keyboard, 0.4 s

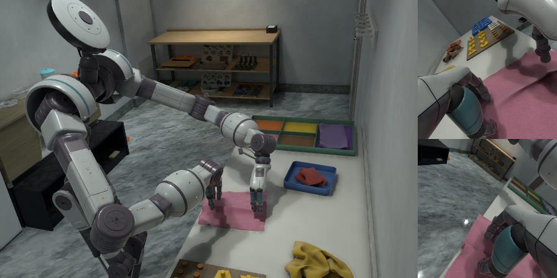R -52 982 1344, 0 100 -1, 20 1 98, 50, tips 21 23 154, 30 93 155, 6 93 155. L 133 982 1310, 0 100 1, 18 -1 98, 48, tips 21 -24 153, 30 -93 155, 6 -93 154. Base. Camera 1024, -3 45 89, 100 7 0

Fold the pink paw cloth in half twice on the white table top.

R> f4 w1 q1 z3 L> f3 w1 z4
